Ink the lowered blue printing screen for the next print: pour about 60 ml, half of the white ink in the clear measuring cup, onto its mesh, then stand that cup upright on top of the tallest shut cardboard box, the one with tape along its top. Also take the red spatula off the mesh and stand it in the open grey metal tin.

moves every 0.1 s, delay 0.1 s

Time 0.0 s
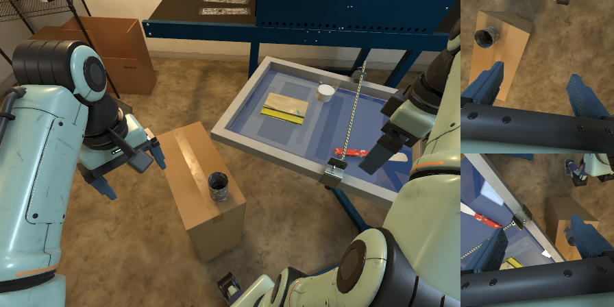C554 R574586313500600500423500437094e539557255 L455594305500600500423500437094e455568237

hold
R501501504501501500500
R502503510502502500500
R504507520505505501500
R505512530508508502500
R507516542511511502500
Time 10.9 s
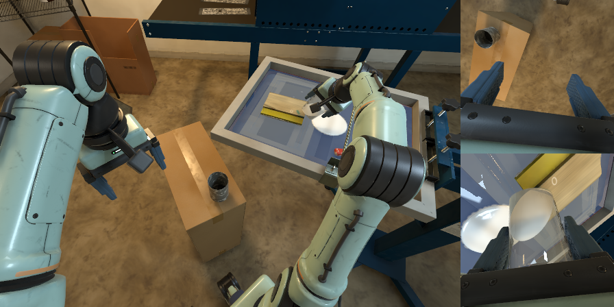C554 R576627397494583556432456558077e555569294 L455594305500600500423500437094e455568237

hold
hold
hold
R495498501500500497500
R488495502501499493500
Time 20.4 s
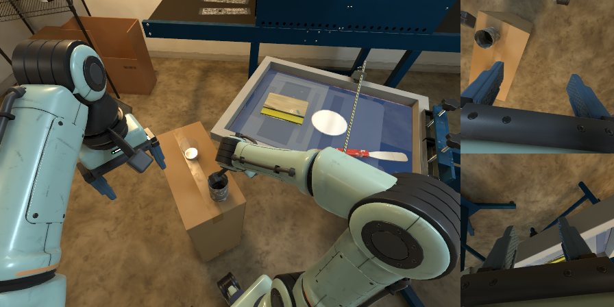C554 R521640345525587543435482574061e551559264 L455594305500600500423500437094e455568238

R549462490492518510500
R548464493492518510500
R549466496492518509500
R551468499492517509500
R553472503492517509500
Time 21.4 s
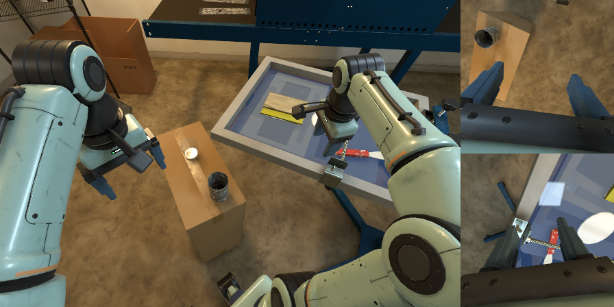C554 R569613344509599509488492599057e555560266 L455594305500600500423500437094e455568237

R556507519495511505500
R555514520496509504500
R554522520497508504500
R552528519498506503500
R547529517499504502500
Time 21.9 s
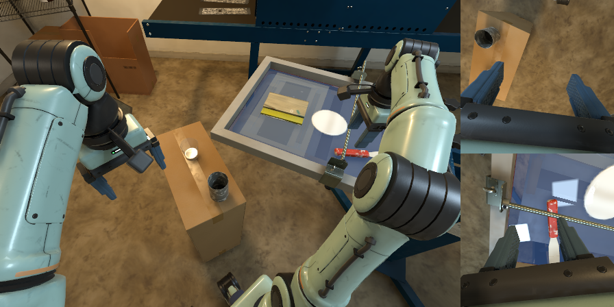C554 R594618352501600501505499600057e556567290 L455594305500600500423500437094e455568237

R540527514499503501500
R529520509
R518514506
R509507503
hold
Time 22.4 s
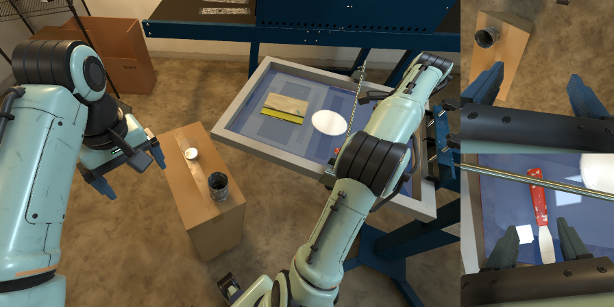C554 R609628357500600499509501600057e559576302 L455594305500600500423500437094e455568237

hold
hold
hold
R499504500
R499509499500501500500
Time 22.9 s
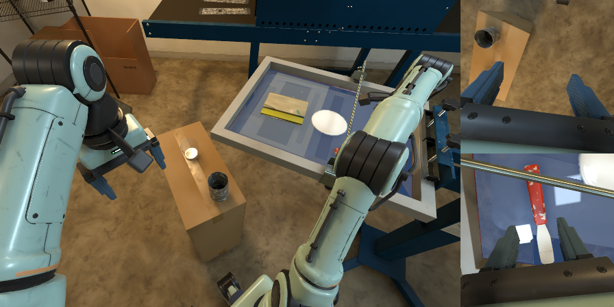C554 R609628358500600500509500600057e559576302 L455594305500600500423500437094e455568237

R498518499
R498525500
R498530500500501500500
R499530500
R500527500
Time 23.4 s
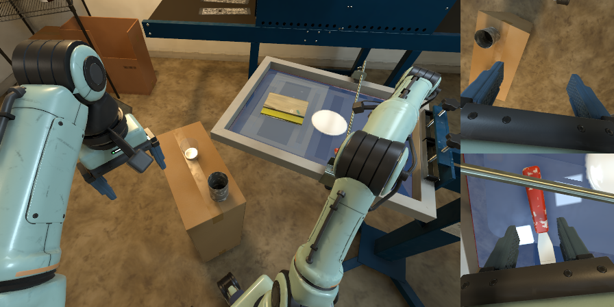C554 R608638357500600500510500599057e558575302 L455594305500600500423500437094e455568237

R500523500
R501516501
R501511501
hold
hold
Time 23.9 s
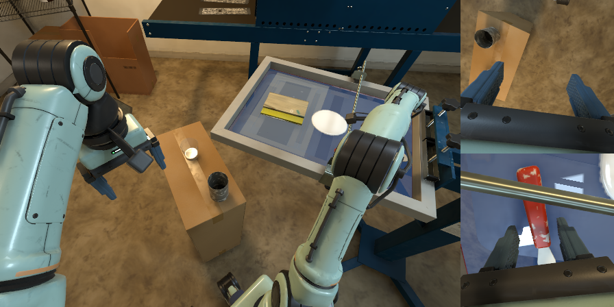C554 R609647358500600500510500599057e558576304 L455594305500600500423500437094e455568237

hold
R500500500500500500460
R500500500500500500460
R500500500500500500460
R500500500500500500490
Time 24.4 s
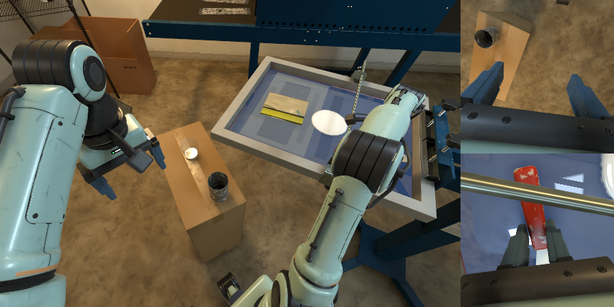C554 R609647358500600500510500599025e558576304 L455594305500600500423500437094e455568237

R500499500500500500490
R501496499500500500490
R501492499500499500500
R502489498500496500500
R503489498500491500500
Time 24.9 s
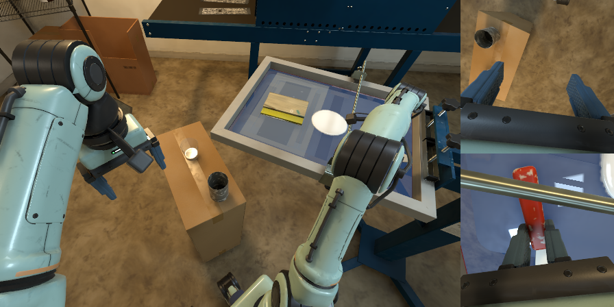C554 R609645357500600500510500600025e558576303 L455594305500600500423500437094e455568237

R504491498500486500500
R505493499500482500500
R505495498500480500500
R506496498500479500500
R506496498500479500500
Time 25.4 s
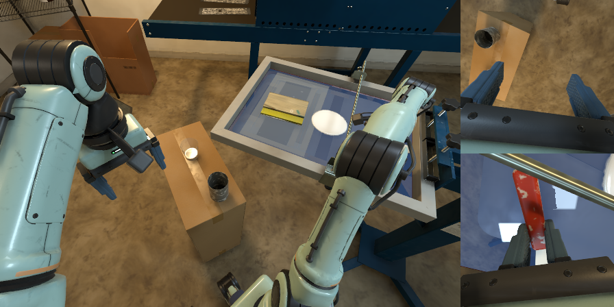C554 R611642356500600500485500599025e559576303 L455594305500600500423500437094e455568237

R506494497500481500500
R504485497500485500500
R503474498500489500500
R502461500
R502456500
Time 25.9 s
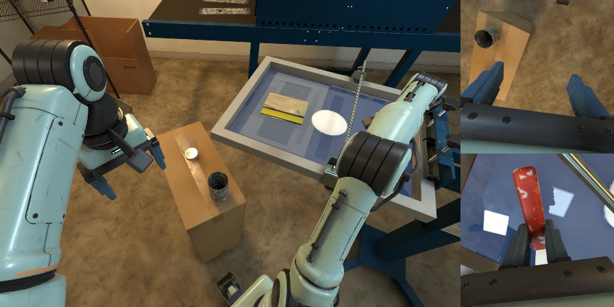C554 R613635355500600500460500592025e560576302 L455594305500600500423500437094e455568237

R501462500
R500473499
R499486500
hold
hold
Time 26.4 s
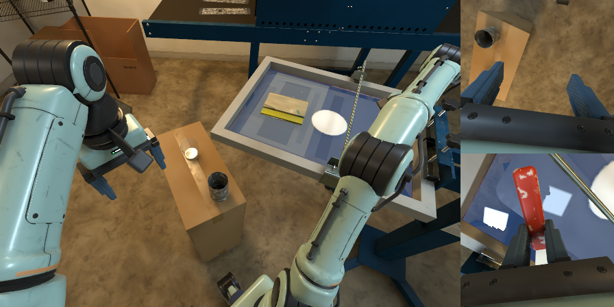C554 R613621355500600500460500591025e562577303 L455594305500600500423500437094e455568237

hold
R493497500501501501500
R485494499502503503500
R473487498504506506500
R464482496506510508500
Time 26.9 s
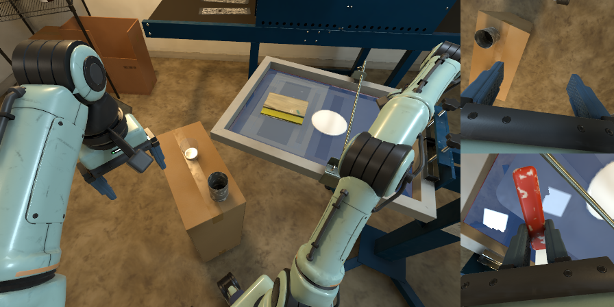C554 R610620355498600501462498592025e560574300 L455594305500600500423500437094e455568237

R452478495508513510500
R443477493509515512500
R438477492509515513500
R437477492509515513500
R438478490509515513500
